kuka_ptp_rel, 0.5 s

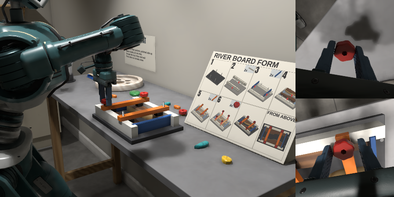R joints 104 -10 -101 98 -78 75 83, 288 131 91, 0 0 -100, -36 93 0, 46. L joints 77 130 -95 96 97 -75 -73, 95 662 57, 0 0 -100, 62 79 0, 34. Torso joints 389. Base. Camera 224 -1055 456, 18 94 -29, 98 -20 -2

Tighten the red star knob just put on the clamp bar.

R: PTP_REL {A1 -3.40, A2 0.44, A3 2.35, A4 -0.06, A5 -3.06, A6 3.40, A7 -54.34}
L: GRIP(0.0)
